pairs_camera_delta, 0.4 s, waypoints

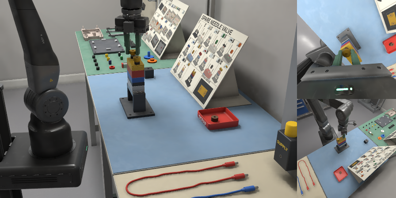R -56 -172 1325, 1 91 41, 96 11 -26, 26. Base. Camera 598, -1 -91 -41

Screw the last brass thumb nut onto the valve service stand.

position x=+0 y=+0 z=-1 grip=+11 | base forward=+0 left=+0 turn_left=+0.0
